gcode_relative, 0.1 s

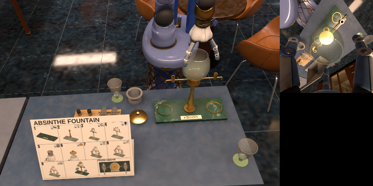R 416 183 396, 0 0 -100, 92 39 0, 142, tips 0 -82 147, 71 41 147, -71 41 147. Base. Camera 1267 114 1065, -66 -15 -74, -17 98 -5

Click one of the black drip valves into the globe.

G91 G1 X0.3 Y-3.1 Z16.8
